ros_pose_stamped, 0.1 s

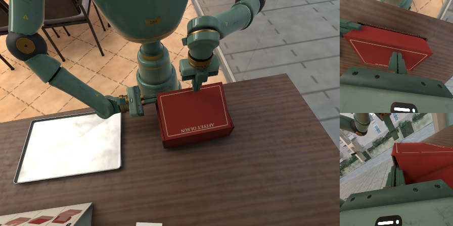R 354 -53 922, 13 99 0, 95 -12 -28, 2. L 404 70 990, -1 0 -100, 14 99 0, 1. Base. Camera 750 -112 1482, -49 11 -86, 31 95 -5
right_pose: {position: {x: 0.3537, y: -0.0525, z: 0.9222}, orientation: {x: -0.592, y: -0.387, z: -0.460, w: 0.536}}
right_gripper: {position: 0.0021}
left_pose: {position: {x: 0.4036, y: 0.0705, z: 0.9899}, orientation: {x: -0.070, y: -0.998, z: 0.000, w: 0.003}}
left_gripper: {position: 0.0009}
base: {forward: 0.0000, left: 0.0000, turn_left: 0.000}

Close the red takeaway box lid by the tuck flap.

right_pose: {position: {x: 0.3539, y: -0.0525, z: 0.9206}, orientation: {x: -0.593, y: -0.388, z: -0.462, w: 0.534}}
right_gripper: {position: 0.0029}
left_pose: {position: {x: 0.4040, y: 0.0703, z: 0.9885}, orientation: {x: -0.070, y: -0.998, z: 0.000, w: 0.002}}
left_gripper: {position: 0.0055}
base: {forward: 0.0001, left: -0.0002, turn_left: 0.000}
